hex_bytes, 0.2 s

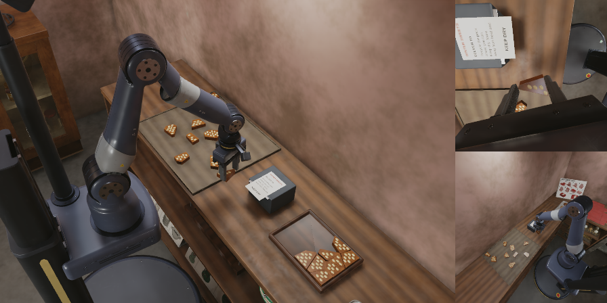R 4 1001 944, 0 100 0, -63 -1 -77, 52. Base. Camera 1130, 0 69 72, 100 0 0

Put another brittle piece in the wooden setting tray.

8F77F17F87FE81663990C800800800
